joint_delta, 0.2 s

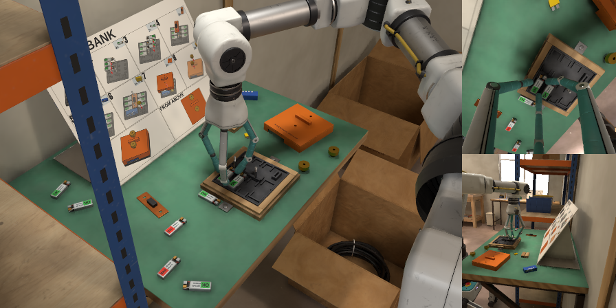R joints 109 53 -101 108 -84 87 59, 493 -185 883, 0 0 -100, -100 9 0, 32, tips 0 -21 200, 20 11 200, -20 11 200. Torso joints 257. Camera 94 429 1582, 40 -63 -66, -85 -53 -1

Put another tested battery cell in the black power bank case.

R501499501500501501501507t500495500i504504500m496503500
